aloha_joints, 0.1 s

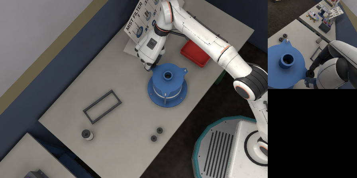R joints 31 35 61 3 108 -134, 654 -207 1059, 2 0 -100, 42 91 0, 11, tips 21 45 176, 21 90 178, 10 64 89, -14 61 79, -31 60 72. Torso joints 461. Camera 474 298 2308, 18 -27 -95, -95 -29 -9
[0.547, 0.604, 1.059, 0.045, 1.885, -2.330, 0.08, 0.021, 0.045, 0.176, 0.021, 0.090, 0.178, 0.010, 0.064, 0.089, -0.014, 0.061, 0.079, -0.031, 0.060, 0.072, 0.461]

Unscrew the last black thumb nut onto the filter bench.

[0.545, 0.606, 1.053, 0.043, 1.889, -2.328, 0.00, 0.021, 0.054, 0.174, 0.023, 0.081, 0.175, 0.009, 0.064, 0.089, -0.015, 0.061, 0.080, -0.030, 0.060, 0.072, 0.461]
